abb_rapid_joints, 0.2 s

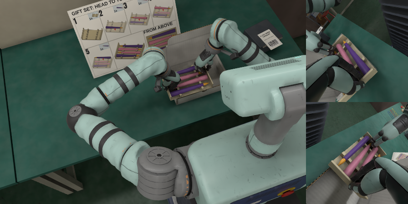R joints 45 20 -24 103 108 -138 16, 440 -82 103, 0 -27 -96, -1 96 -27, 0, tips 13 33 104, 17 45 106, 4 46 106. L joints 65 49 -60 112 106 -88 8, 413 86 103, 0 28 -96, -1 96 28, 0, tips 12 -33 104, 16 -46 105, 3 -46 105. Torso joints 250. Base. Camera -72 255 1065, 42 -9 -90, -32 -95 -5
T_ROB_R: MoveAbsJ [45.2,19.6,-23.5,102.9,107.7,-137.9,16.3], vmax, fine, tool0;
T_ROB_R: g_MoveTo 0.0;
T_ROB_R: Set_thumb [13.0,33.3,104.3];
T_ROB_R: Set_index [17.1,45.4,105.7];
T_ROB_R: Set_middle [3.9,45.7,105.9];
T_ROB_L: MoveAbsJ [65.0,48.6,-59.6,111.6,105.9,-88.0,8.0], vmax, fine, tool0;
T_ROB_L: g_MoveTo 0.0;
T_ROB_L: Set_thumb [12.0,-33.4,103.6];
T_ROB_L: Set_index [16.3,-45.6,105.2];
T_ROB_L: Set_middle [3.1,-46.4,105.1];
Set_torso [249.7];
Set_base [0.0,0.0,0.0];

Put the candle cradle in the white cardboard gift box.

T_ROB_R: MoveAbsJ [45.4,19.5,-23.9,102.8,107.6,-138.1,16.7], vmax, fine, tool0;
T_ROB_R: Set_thumb [14.8,47.9,98.4];
T_ROB_R: Set_index [16.8,35.0,101.0];
T_ROB_R: Set_middle [3.7,38.8,102.6];
T_ROB_L: MoveAbsJ [64.5,49.2,-59.4,111.8,105.9,-87.9,7.6], vmax, fine, tool0;
T_ROB_L: Set_thumb [13.5,-46.4,98.6];
T_ROB_L: Set_index [16.6,-34.7,100.5];
T_ROB_L: Set_middle [3.6,-40.3,102.2];
Set_base [1.8,-37.1,0.0];
